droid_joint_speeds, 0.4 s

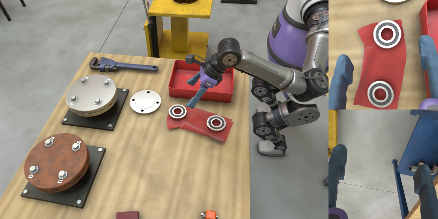R joints 119 9 -91 81 -62 98 -106, 445 6 200, 0 0 -100, 0 100 0, 100. L joints 58 76 -28 78 -106 87 1, 526 638 132, 52 7 -85, 12 -99 0, 98. Torso joints 160. Camera 455 1271 809, 17 -62 -77, -98 -20 -6

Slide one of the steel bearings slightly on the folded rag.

[0.00, 0.00, 0.00, 0.00, 0.00, 0.00, 0.00, 0.00, 0.04, 0.20, 0.09, 0.17, 0.16, 0.18, 0.05, 0.02, 0.000]
